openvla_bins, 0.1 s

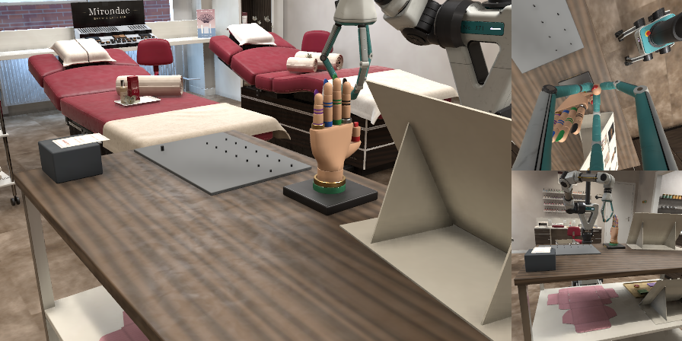R 201 -163 1149, 0 93 37, 96 9 -25, 13, tips 0 -14 198, 12 6 198, -10 6 198. Base. Camera 1285, -2 -94 -33

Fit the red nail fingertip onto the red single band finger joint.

131 131 121 127 134 130 0 128 128 128 128 128 128 128 128 128 128 128 128
